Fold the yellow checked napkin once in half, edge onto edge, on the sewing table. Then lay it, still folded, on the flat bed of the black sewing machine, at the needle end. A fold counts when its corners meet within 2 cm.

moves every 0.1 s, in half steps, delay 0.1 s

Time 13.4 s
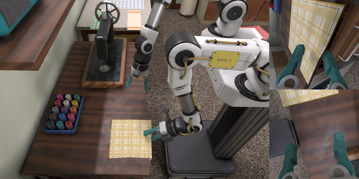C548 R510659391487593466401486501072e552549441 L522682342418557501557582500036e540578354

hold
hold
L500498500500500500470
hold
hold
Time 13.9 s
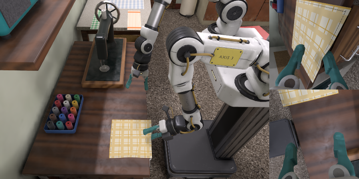C548 R510659391487593466401486501072e552549441 L521679342418557501557582500036e541575354

hold
hold
hold
hold
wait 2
L498494501500500486500
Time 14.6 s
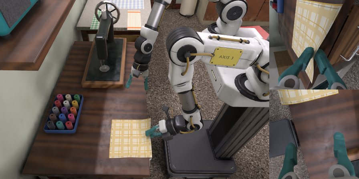C548 R510659391487593466401486501072e552549441 L521679342418557501557582500003e541575354

L493488500500500468500
L491482501500500458500
L491480501499500457500
L491482501499500457500
L490482500500500456500
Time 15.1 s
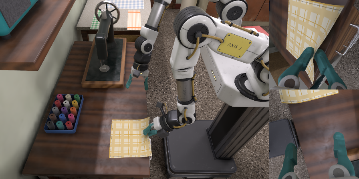C548 R510659391487593466401486501072e552549441 L519677342435576500576565499003e544562356

L488482501500500456500
L488482501500500456500
L486482500500500456500
L483482500500500456500
L479484498499500457500
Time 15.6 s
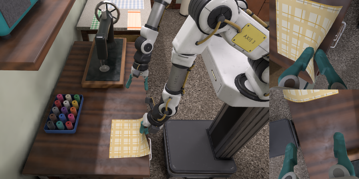C548 R510659391487593466401486501072e552549441 L516673343466594501594534500003e551549351

L476484497499500457500
L474486498499500457500
L473488500500500458500
L468492503502500464500
L462496502502500472500
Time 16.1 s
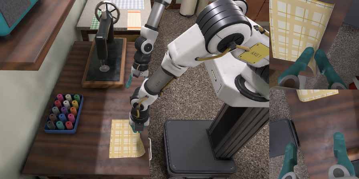C548 R510659390487593466401486501072e552549441 L510670342499600499600501499003e552551335

L455502502501500480500
L450510501500500486500
L448514502500500490500
L450518501500500493500
L451520500499500496500
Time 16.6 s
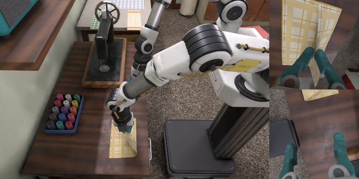C548 R510659391487593466401486501072e552549441 L499672342514599500599486499003e547563333

L454522501
L457524501
L461526500e484556529
L471528501e486546542
L480522502e485536552
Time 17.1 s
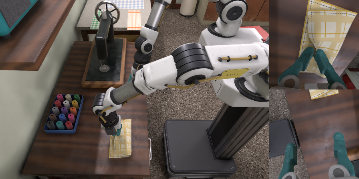C548 R510659390487593466401486501072e552549441 L488678342516599500599484499003e542577337

L490512502e490522539
hold
hold
hold
hold
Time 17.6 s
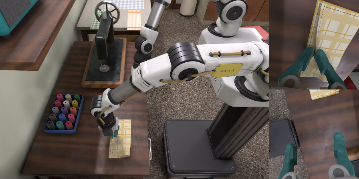C548 R510659390487593466401486501072e552549441 L486681342516599500599484499003e540581344

hold
hold
L503498500500500500519
hold
hold
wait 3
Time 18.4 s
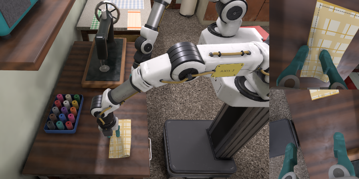C548 R510659391487593466401486501072e552549441 L486681342516599500599484499022e540581344

R496502491500500500489 L498488501500500507500
R486510473500500497500 L494472499500500517500
R476518456501500494475 L498464490506500523494
R471524445500500493500 L507470475515498518500
R468524441500500493462 L520486462528498512487
R469524439500500493500 L528498453535498507500
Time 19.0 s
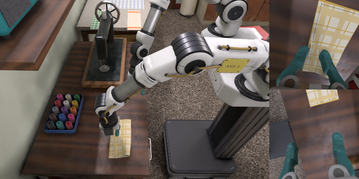C548 R506663384490593466401489500058e549554436 L485676341504600504600496499022e542572340

R467524440500500493486 L532504448538500505478
R467524440500502493500 L530508449538500502500
R468524441500502493487 L526514460531500503500
R468524441500500493500 L516524474518500502500
R471530442498500494493 L510524490
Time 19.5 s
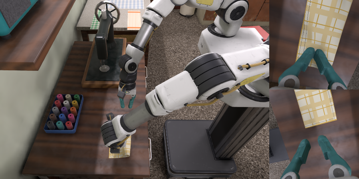C548 R498669369496594466400496501007e545568426 L491677329500595531600500500000e549574320

R476536446 L505514497
R484542450498502497500 L503504500500500500500
R494542460
R499534474
hold
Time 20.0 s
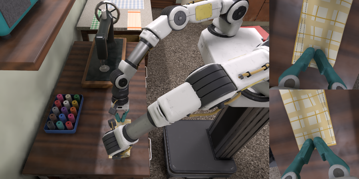C548 R493678356501594466400501501000e546588416 L492681328500594534600500499000e549578318

R500504497 L502496503
hold
hold
L514482495
L526468492
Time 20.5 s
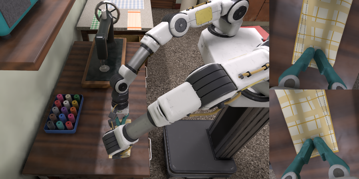C548 R492680355500594466400501501000e547592414 L492681328500594534600500499000e549577318

L544468489
L552480490
L549496490
L536504492
L515512497
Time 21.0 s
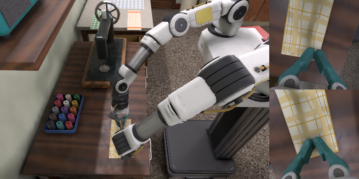C548 R492680355500594465400500501000e547592414 L501676325500594534600501500000e554568314

L497514500
L488516501
L486514500
L484512502
L484510502
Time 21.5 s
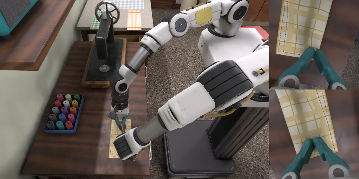C548 R492680355500594466400500501000e547592414 L501680324500594534600500499000e553572314

L482506503
L480502502
L476498505
L475498503
L477498502
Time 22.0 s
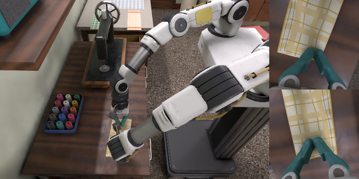C548 R492680355500594466400500501000e547592414 L496681325500594534600500499000e551577316

L480496502
L487496502
hold
L501498502
hold
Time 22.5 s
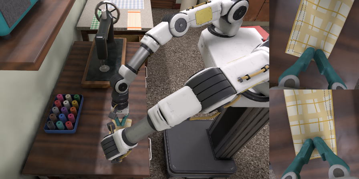C548 R492680355500594466400500501000e547592414 L491681325500594534600500499000e549580317

hold
hold
R504500502 L492496510
L484494519
R504500502 L485496518
hold
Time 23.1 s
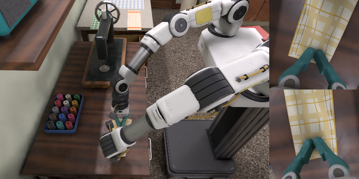C548 R493681355500594466400500501000e547592414 L489681327500594534600500499000e549580318

hold
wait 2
R502498503
R503498505
hold
hold
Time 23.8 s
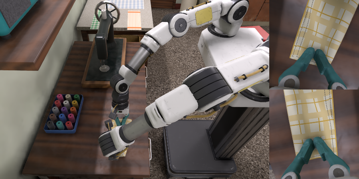C548 R493681355500594466400500501000e547592414 L489681327500594534600500499000e548581319

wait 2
R502502503 L501500502
R502506503 L501504502
R504506502 L501502502
R503502500 L504498502
L504494502
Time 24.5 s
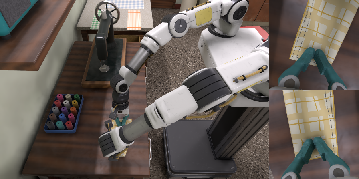C548 R493682355500594466400500501000e547592414 L489682327500594534600500499000e548582319

R504500502 L504496502
R507500503 L506498501
R512500504 L513500501
R521500502 L523498501
R528500502 L528496502
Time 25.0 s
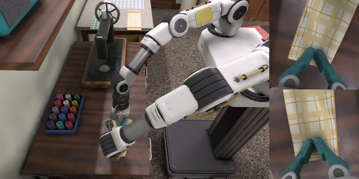C548 R493682355500594465400500501000e547592414 L490682327500594534600500499000e549581319

R531500503 L533498501
R531498503 L533498501
R534498503 L536500502
R536498502 L538498502
R536498502 L538498502
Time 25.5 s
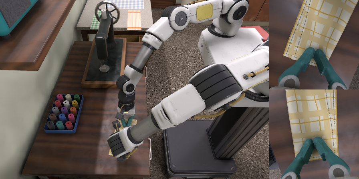C548 R499682355500594465400500501000e546585415 L497682327500594534600500500000e551576316

R533500501 L537496501
R533498501 L538498502
R534498503 L537498501
R534498503 L538498502
R533500501 L536498502
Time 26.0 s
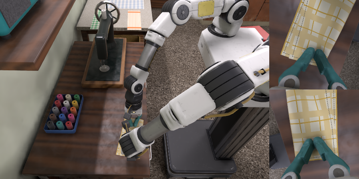C548 R507682355500594466400500501000e546579416 L506682327500594534600500500000e554571313

R533498501 L536498502
R533498501 L536498502
R531500503 L534498500
R530500501 L536498502
R526498502 L531498503
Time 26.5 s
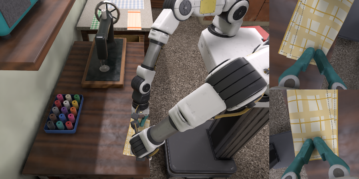C548 R514682355500594465400500501000e547575415 L514682327500594534600500500000e557567311

R523498501 L526498502
R514500502 L516498501
hold
hold
hold
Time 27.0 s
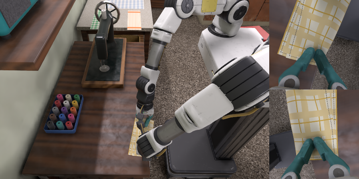C548 R518682355500594465400500501000e547573415 L518682327500594534600500499000e559565309

hold
L491488501501500504500
L480480502501500512500
L461480500500500517500
L450490501501500519500
L440496501499500520500
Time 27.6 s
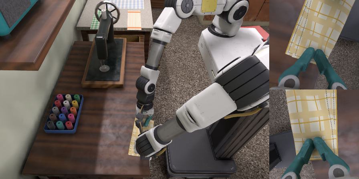C548 R518682355500594465400500501000e547573415 L515680327495594534600506499000e560564309

L442500502499500520500
L452504502500500517500
L468510500501500512500
L484508502
L496502501500498503500
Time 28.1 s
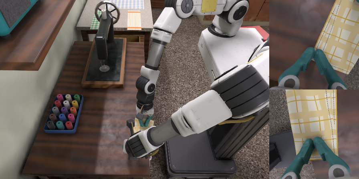C548 R518682355500594465400500501000e547573415 L502681327482592535598519499000e559570307

hold
hold
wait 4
L501500502
L501502502
L501504502
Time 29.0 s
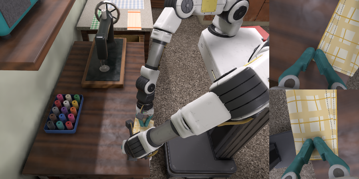C548 R518682355500594465400500501000e547573415 L502681327481592534598520500000e559570307

L501504502
L501504502
R501498502 L501498502
hold
hold
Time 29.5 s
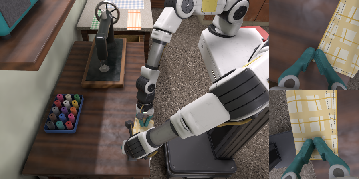C548 R518682355500594465400500501000e547573415 L502682327481592534598520500000e558571307

hold
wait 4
L504498502
L507498500
L512500499
L516500498
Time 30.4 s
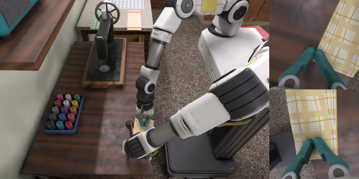C548 R518682355500594466400500501000e547573415 L502682327481592534598520500000e559571307

L519498496
L521498495
L519500496
L518500497
L516500498
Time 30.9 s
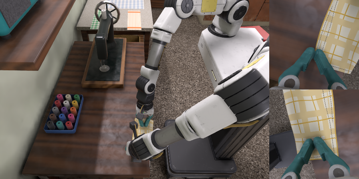C548 R518682355500594466400500501000e547573415 L506682326481592534598521500000e561570305

L514500500
hold
hold
hold
hold
R506478501500500507500 L501478502
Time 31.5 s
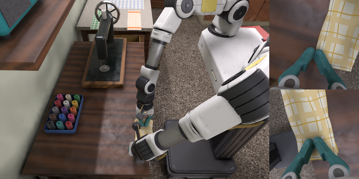C548 R518682355500594465400500501000e547573415 L508682325481592534598521500000e562569304

R510460503500500514510 L504462502500502503510
R514460502500498524509 L515462504499502516500
R517478503501500533515 L532478507499500530518
R519492499502500540500 L543492509500500539500
R520498501500500542512 L547496508501500543511
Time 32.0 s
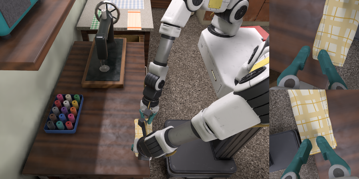C548 R521676356484593466401483501010e552564410 L511676326470589534595532499018e568564301

R520498501500500542500 L551498510501500543500
R520498503500500544512 L552498512501500543509
R520498503501500546500 L552498512501500543500
R520498503501500546507 L551498510501500543508
R521498502500500544500 L547496508500500542500
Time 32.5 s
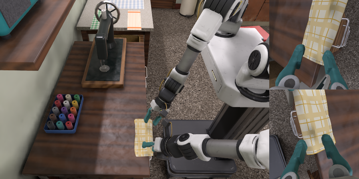C548 R525676356454582466413451500034e572560389 L523676328442574535578562499041e593576286

R520496503500502542500 L543496509499500537500
R512498504502502530500e552528470 L527498508500500524500
Re499506498
R500500503501500504500e463490517
R501500502499500506507e468496513 L498500501
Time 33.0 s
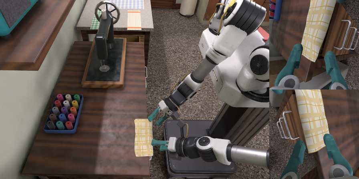C548 R528676356436569467426432500037e588566379 L530676329428560535564577499044e620593285

R510500500498500518500e498512497
R516498501500500527500e517524486
hold
hold
hold
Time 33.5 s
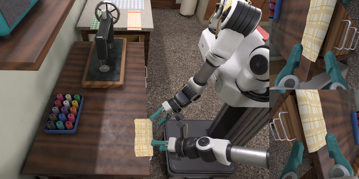C548 R530676356428561466435424500044e586568379 L530676329428560535564577500044e620593285

hold
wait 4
R500500500
hold
hold
hold
